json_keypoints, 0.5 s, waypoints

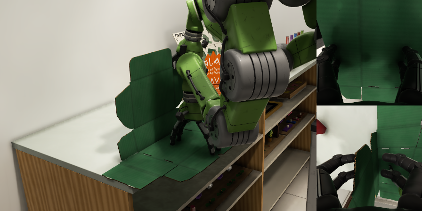R 449 -155 983, 26 0 -97, -96 9 -26, 46, tips 18 -31 130, 18 31 131, -18 31 131, -18 -32 131. L 321 -7 815, -1 0 -100, 100 0 -1, 126, tips 18 75 146, 18 -74 147, -18 -74 147, -18 75 146. Base. Camera -247 878 1297, 59 -74 -31, -79 -61 -7
{"right": {"points": [417.8, -155.0, 1099.2, 480.9, -157.6, 991.9, 417.0, -151.9, 974.7], "thumb": [18.4, -31.0, 130.4], "index": [18.4, 31.4, 130.9], "middle": [-18.4, 30.9, 130.5], "ring": [-18.4, -31.8, 130.5]}, "left": {"points": [322.1, -6.4, 934.7, 393.9, -6.5, 813.9, 247.8, -6.9, 815.4], "thumb": [18.4, 75.4, 145.8], "index": [18.4, -73.6, 146.6], "middle": [-18.4, -74.1, 146.5], "ring": [-18.4, 75.1, 145.9]}, "base": [0.0, 0.0, 0.000]}

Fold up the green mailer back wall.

{"right": {"points": [446.1, -154.1, 1096.3, 504.0, -156.5, 986.1, 439.5, -150.7, 972.0], "thumb": [18.4, -31.0, 131.3], "index": [18.4, 31.8, 131.1], "middle": [-18.4, 31.1, 130.6], "ring": [-18.4, -29.7, 130.4]}, "left": {"points": [323.0, -6.2, 930.0, 392.0, -6.5, 807.6, 246.0, -6.3, 812.5], "thumb": [17.3, 71.3, 147.6], "index": [18.4, -73.5, 146.7], "middle": [-18.4, -73.3, 146.3], "ring": [-18.4, 71.0, 147.8]}, "base": [0.1, 0.0, 0.000]}
